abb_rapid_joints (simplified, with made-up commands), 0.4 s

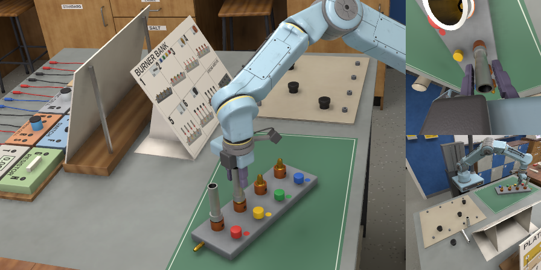R joints -11 52 45 77 -59 78 -19, 559 346 111, 0 0 -100, 84 -55 0, 31. Torso joints 518. Base. Camera 261 1320 860, 31 -80 -52, -95 -30 -11
MoveAbsJ [-11.2,51.8,44.5,77.2,-58.9,77.8,-19.0], v10, fine, tool0;
g_MoveTo 31.3;
Set_torso [517.7];
Set_base [0.0,0.0,0.0];

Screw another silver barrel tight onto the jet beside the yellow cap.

MoveAbsJ [-9.7,52.1,46.5,78.3,-60.8,78.2,-36.1], v20, fine, tool0;
